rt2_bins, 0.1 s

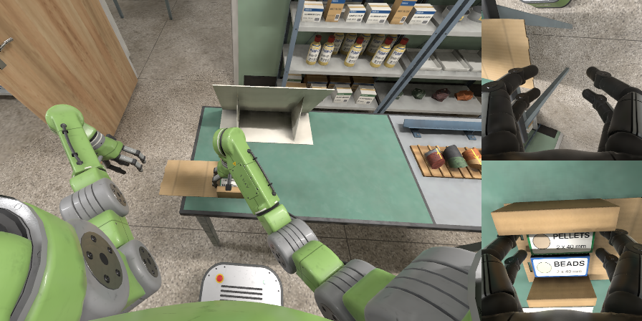R 444 63 886, 0 0 -100, -2 100 0, 106, tips 18 -63 147, 18 59 147, -18 59 147, -18 -62 147. L 463 438 926, 0 -34 -94, -2 94 -34, 64, tips 18 40 146, 18 -39 146, -18 -40 146, -18 40 146. Base. Head 4 58. Camera 102 7 1598, 53 4 -85, 7 -100 0

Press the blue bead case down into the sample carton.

0 128 128 133 128 128 128 20 128 131 128 128 125 128 128 125 128 128 131 128 128 128 125 127 127 128 63 128 133 128 128 123 128 128 123 128 128 133 128 128 128 128 128 128
